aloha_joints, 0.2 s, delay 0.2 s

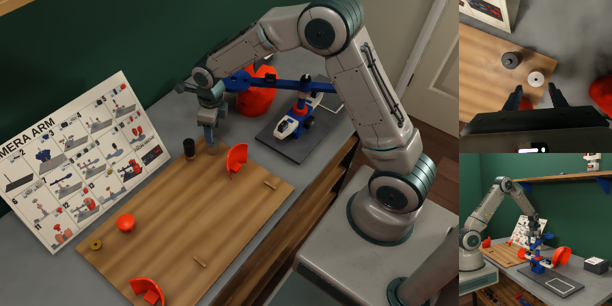R joints -2 33 5 103 -4 44 -16, 567 54 100, 0 0 -100, 42 -91 0, 54. Torso joints 501. Base. Camera 50 613 946, 39 -49 -78, -78 -63 0
[-0.040, 0.581, 0.085, 1.793, -0.062, 0.775, -0.279, 0.49, 0.501, 0.000, 0.000, 0.000]

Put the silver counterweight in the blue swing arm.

[-0.042, 0.612, 0.082, 1.805, -0.066, 0.728, -0.277, 0.49, 0.501, 0.000, 0.000, 0.000]
